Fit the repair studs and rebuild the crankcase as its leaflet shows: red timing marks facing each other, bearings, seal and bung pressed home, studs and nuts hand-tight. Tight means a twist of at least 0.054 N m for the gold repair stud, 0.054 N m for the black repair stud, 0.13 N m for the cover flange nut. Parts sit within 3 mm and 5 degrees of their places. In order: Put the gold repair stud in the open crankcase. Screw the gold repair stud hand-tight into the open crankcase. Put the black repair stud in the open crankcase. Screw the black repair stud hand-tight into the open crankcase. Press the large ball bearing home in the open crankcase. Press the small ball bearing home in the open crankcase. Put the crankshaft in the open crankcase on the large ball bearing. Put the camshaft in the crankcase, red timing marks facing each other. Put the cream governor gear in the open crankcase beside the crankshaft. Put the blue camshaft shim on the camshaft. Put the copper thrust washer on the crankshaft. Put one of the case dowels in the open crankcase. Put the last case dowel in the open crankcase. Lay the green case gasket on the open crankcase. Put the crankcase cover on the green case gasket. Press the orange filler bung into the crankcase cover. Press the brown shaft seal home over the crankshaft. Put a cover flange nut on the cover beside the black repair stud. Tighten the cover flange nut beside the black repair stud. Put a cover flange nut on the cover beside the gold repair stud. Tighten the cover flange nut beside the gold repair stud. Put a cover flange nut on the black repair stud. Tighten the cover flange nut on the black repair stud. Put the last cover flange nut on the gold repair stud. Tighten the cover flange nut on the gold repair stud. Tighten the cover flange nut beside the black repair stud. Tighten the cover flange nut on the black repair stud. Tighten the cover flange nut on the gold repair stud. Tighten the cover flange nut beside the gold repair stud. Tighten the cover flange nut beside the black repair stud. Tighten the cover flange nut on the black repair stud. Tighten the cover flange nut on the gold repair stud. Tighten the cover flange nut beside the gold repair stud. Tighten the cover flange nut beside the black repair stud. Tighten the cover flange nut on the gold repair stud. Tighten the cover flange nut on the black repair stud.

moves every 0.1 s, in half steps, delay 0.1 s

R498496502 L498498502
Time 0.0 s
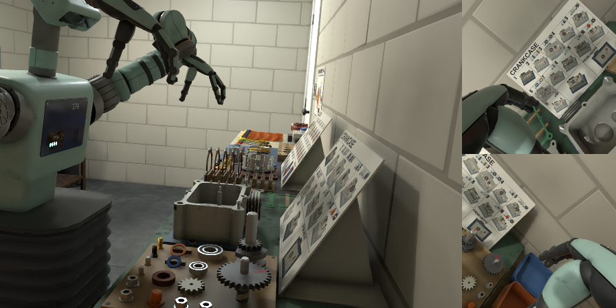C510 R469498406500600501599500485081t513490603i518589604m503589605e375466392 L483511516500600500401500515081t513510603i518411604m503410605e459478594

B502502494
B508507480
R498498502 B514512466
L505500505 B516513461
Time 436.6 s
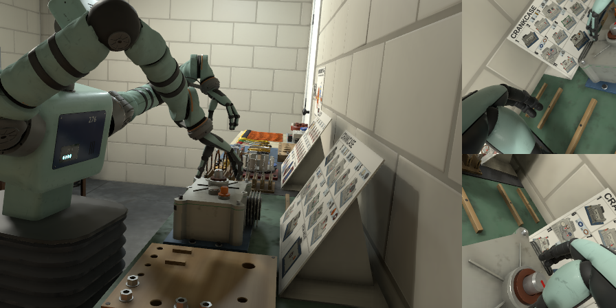C510 R497558506500600500597500524081t513490603i518588605m504589606e448477440 L495534573500600500410501544066t513500605i520421606m505422605e429515637

R485476459500492500500t500512501i500488500m500489500
R473484428502484502500i500489500m500488500
R466492406502480502500t500506499i500489500m500488500
R463496396500478500500t500503498i500488500m500488500e455508393
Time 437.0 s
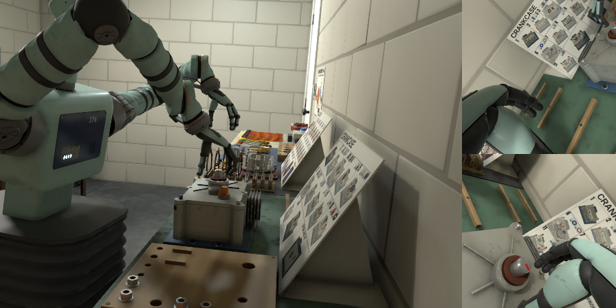C510 R494554497499600501595500530058t513503606i518571605m504576605e444475429 L495534573500600499410500544066t513500605i520421606m505422605e429515637

R463496394498478500500t500507499i500495500m500488500
R461498396498478502500t500511500i500495500m500495500
R459500397500476502500t500512500m500495500
R459500397500476502500t500503500i500495499
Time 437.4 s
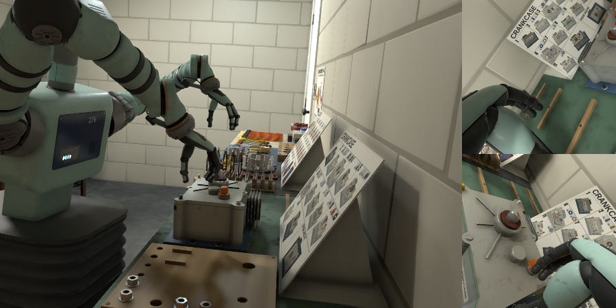C510 R486553475500600501589500546040t513510604i518562606m504562605e431478405 L495534573500600500410500544066t513500605i520421606m505422605e429516637

R459500395498478502500t501515497i499488497m500492498
R459500395498478502500t500503500i500501500m500499500
R461500394500476502500t501511498i500496499m500497499
R463500394500476500500t499497501i500506501m500503501
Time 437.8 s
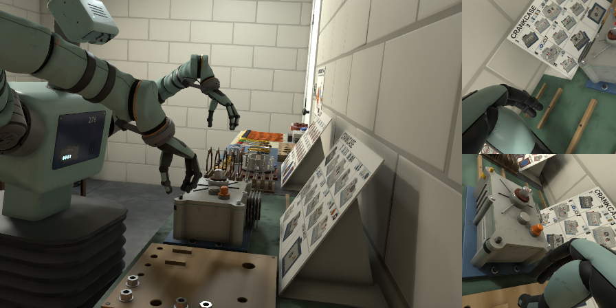C510 R477554452499600500580500561021t513522603i517553604m504557604e411487386 L495534573500600500410500544066t513500605i520421606m505422605e429516637

R463500394498476500500
R461502396498478502500
R465514404500480502500
R470530420500482502500
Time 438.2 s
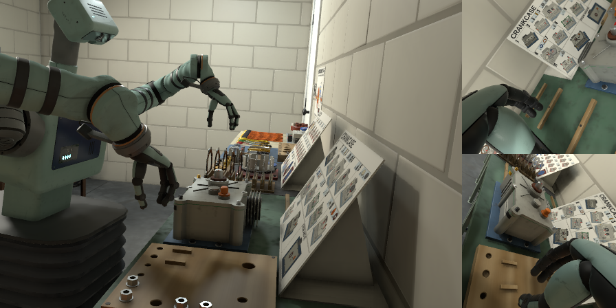C510 R469554429500600500568500574027t513520604i518558605m504559605e391497377 L495534573500600500410500544066t513500605i520421606m505422605e429515637

R478546445498486502500
R488556471
R495558488
R498554498e520504499
